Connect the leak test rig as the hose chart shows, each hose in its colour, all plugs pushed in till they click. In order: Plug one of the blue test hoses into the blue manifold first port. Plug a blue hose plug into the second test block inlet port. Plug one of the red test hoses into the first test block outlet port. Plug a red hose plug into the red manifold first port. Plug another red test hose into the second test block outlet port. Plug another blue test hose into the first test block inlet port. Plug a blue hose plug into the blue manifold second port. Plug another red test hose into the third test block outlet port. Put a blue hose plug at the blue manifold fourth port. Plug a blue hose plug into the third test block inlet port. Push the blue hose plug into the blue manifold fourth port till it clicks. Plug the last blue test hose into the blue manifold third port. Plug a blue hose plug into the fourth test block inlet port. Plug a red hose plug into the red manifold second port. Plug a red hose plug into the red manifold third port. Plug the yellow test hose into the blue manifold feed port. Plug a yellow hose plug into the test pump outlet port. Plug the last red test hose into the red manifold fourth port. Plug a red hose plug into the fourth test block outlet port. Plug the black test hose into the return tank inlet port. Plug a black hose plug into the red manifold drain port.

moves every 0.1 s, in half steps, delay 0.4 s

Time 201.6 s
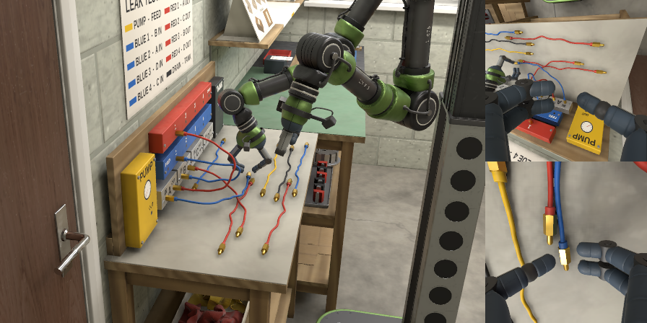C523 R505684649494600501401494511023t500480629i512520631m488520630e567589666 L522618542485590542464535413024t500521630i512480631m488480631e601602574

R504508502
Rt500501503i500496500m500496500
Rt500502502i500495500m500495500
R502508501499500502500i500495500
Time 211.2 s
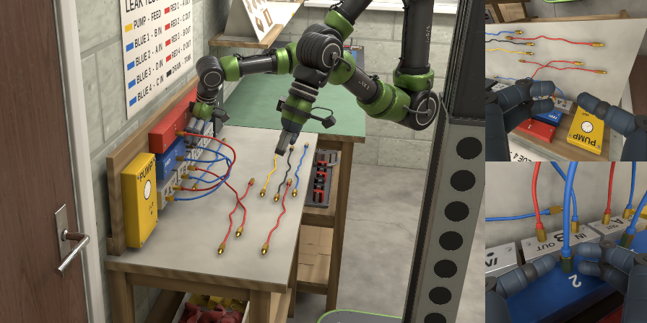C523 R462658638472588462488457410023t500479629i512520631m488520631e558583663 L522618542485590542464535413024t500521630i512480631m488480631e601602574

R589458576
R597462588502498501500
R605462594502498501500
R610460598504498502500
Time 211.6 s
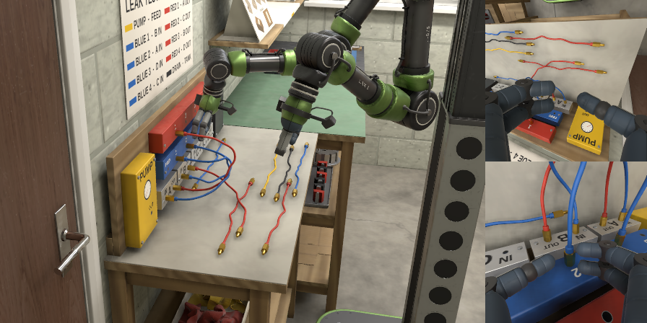C523 R469652642472588462488458410024t500479629i512520631m488520631e567589665 L522618542485590542464535413024t500521630i512480631m488480631e601602574

R610462598
R608468597504498502500
R605470598
R605470598504498502500
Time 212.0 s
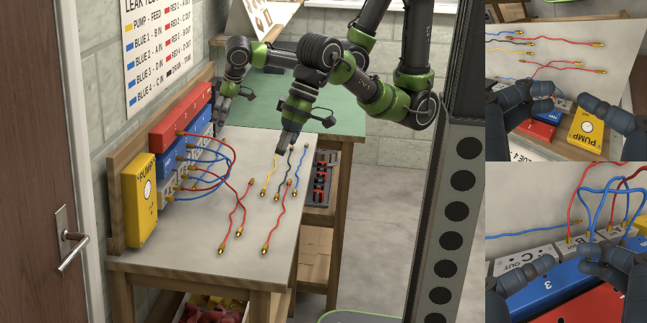C523 R484645656472588463489459410024t500479629i512520631m488520631e583597672 L522618542485590542464535413024t500521630i512480631m488480631e601602574

R602468597
R601468594504498502500
R602466597
R605466598504498500500
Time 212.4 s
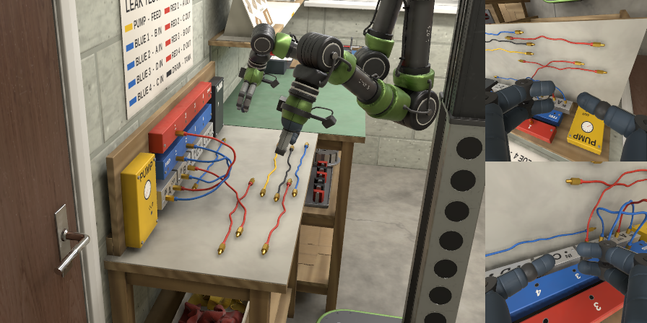C523 R502639673471589464491460409024t500479629i512520631m488520631e601602676 L522618542485590542464535413024t500521630i512480631m488480631e601602574

R611462601504498500500
R614460600504498500500
R613460597504498502500
R609462595504498502500
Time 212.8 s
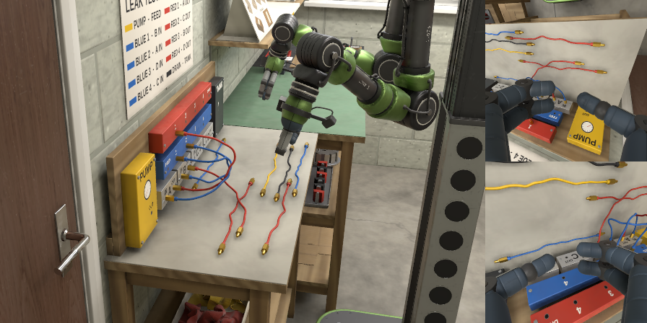C523 R519633689470589465492461408024t500479629i512520631m488520631e615603676 L522618542485590542464535413024t500521630i512480631m488480631e601602574

R600464596504498502500
R594464594504498500500
R587470586504498500500
R579476574
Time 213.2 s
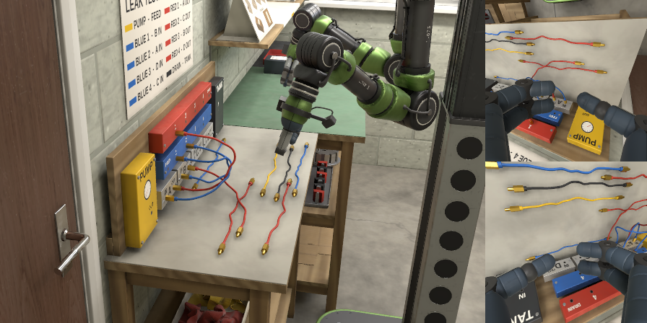C523 R538627707470589466493462408024t500479629i512520631m488520631e624602671 L522618542485590542464535413024t500521630i512480631m488480631e601602574

R563484556504500502500
R545488537
R526494520
hold
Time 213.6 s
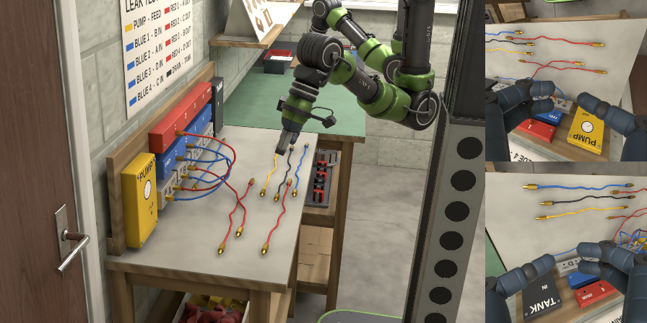C523 R555621723470589467495464407024t500479629i512520631m488520631e623602668 L522618542485590542464535413024t500521630i512480631m488480631e601602574

hold
hold
hold
B500492500
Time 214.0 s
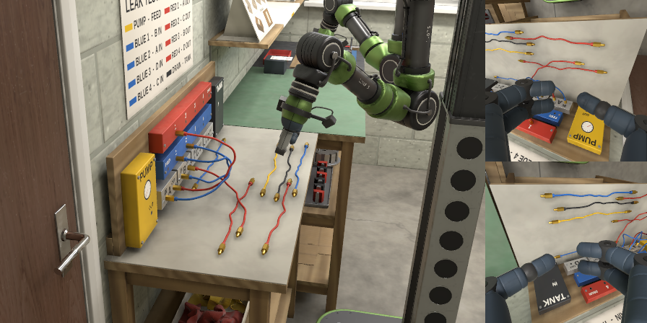C523 R563618730469589468495465406024t500479629i512520631m488520631e621602667 L522618542485590542464535413024t500521630i512480631m488480631e601602574

B500479500
B500465500
B500454500
B500447501
B500447501
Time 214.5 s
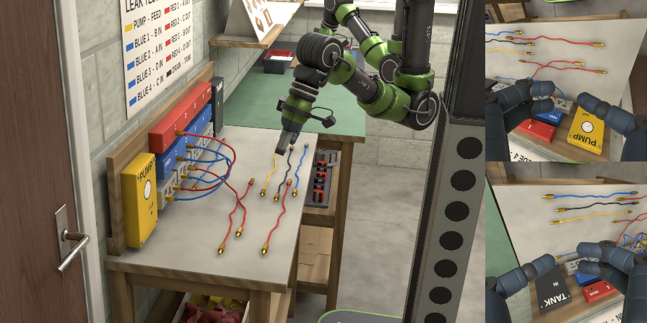C523 R563618731469590469495466406024t500479629i512520631m488520631e621602668 L522618543485590542464535413024t500521630i512480631m488480631e601602575

B500451500
B500460500
B500473500
B500488500
